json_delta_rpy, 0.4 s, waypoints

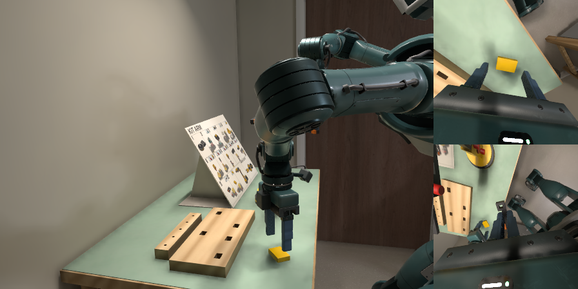R 324 36 1028, 0 0 -100, -67 -74 0, 8. L 318 275 808, 0 0 -100, -79 62 0, 72. Base. Camera 3 922 1164, 58 -79 -18, -81 -58 -5

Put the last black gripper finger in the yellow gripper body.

{"right": {"position": {"x": 59.0, "y": 57.4, "z": 64.0}, "rotation": {"roll": 0.0, "pitch": -0.4, "yaw": -17.3}, "grip": 0.00}, "left": {"position": {"x": 0.0, "y": -0.1, "z": 0.0}, "rotation": {"roll": -0.1, "pitch": 0.0, "yaw": 0.0}}, "base": {"forward": 0.1, "left": 0.0, "turn_left": 0.0}}
